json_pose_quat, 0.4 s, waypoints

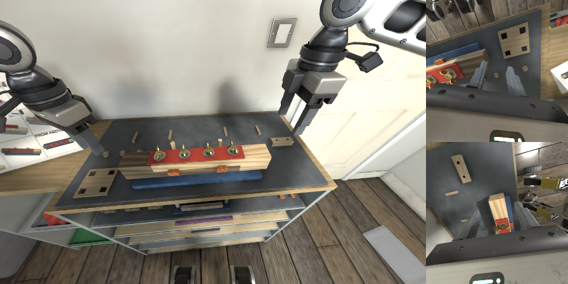R 408 -192 212, 1 0 -100, -100 -9 -1, 69. L 362 300 166, 0 0 -100, 41 91 0, 40. Base. Head 0 45. Camera 121 -1 421, 71 0 -71, 0 -100 0
{"right": {"position": [0.408, -0.192, 0.212], "rotation": [0.002, -0.737, 0.676, -0.001], "gripper": 0.069}, "left": {"position": [0.362, 0.300, 0.166], "rotation": [0.001, 0.210, 0.978, -0.002], "gripper": 0.040}, "base": [0.000, 0.000, 0.000], "head": [-0.001, 0.786]}

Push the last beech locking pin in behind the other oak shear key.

{"right": {"position": [0.406, -0.198, 0.201], "rotation": [-0.001, -0.737, 0.676, -0.002]}, "left": {"position": [0.362, 0.301, 0.166]}}
